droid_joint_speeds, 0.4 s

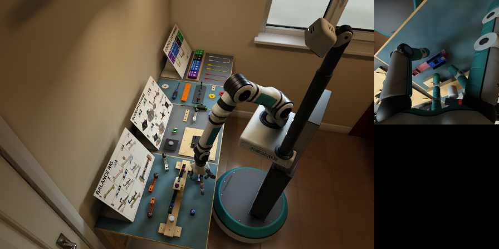R joints -56 46 117 0 16 37, 303 362 33, 0 0 -100, 94 34 0, 57, tips 0 -37 146, 113 -37 129, 22 30 147, -22 29 146, -113 -37 129. Torso joints 780. Base. Camera -18 1058 1378, 33 -56 -76, -86 -52 1

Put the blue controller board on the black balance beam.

[0.00, 0.05, -0.02, 0.00, -0.03, 0.00, 0.64, 0.000, 0.000, 0.000, 0.000, 0.000, 0.000, 0.000, 0.000, 0.000, 0.000, 0.000, 0.000, 0.000, 0.000, 0.000, 0.000, 0.000, 0.000, 0.000]
